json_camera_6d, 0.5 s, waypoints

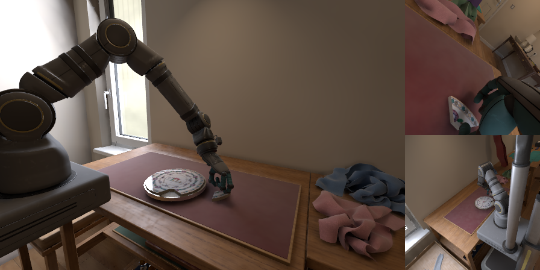R 51 166 563, -1 98 21, 53 19 -83, 24, tips 13 14 90, 13 64 91, 5 37 62. Base. Camera 1096, 1 -98 -22
{"arm": {"position": [0.051, 0.166, 0.563], "rotation": [0.850, -0.102, 0.516, 0.526, 0.189, -0.829], "gripper": 0.024, "thumb": [0.013, 0.014, 0.090], "index": [0.013, 0.064, 0.091], "middle": [0.005, 0.037, 0.062]}, "base": [0.000, 0.000, 0.000]}

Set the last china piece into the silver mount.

{"arm": {"position": [0.051, 0.185, 0.568], "rotation": [0.850, -0.102, 0.516, 0.526, 0.189, -0.829], "gripper": 0.022, "thumb": [0.013, 0.014, 0.090], "index": [0.013, 0.062, 0.091], "middle": [0.005, 0.037, 0.062]}, "base": [0.000, 0.000, 0.000]}
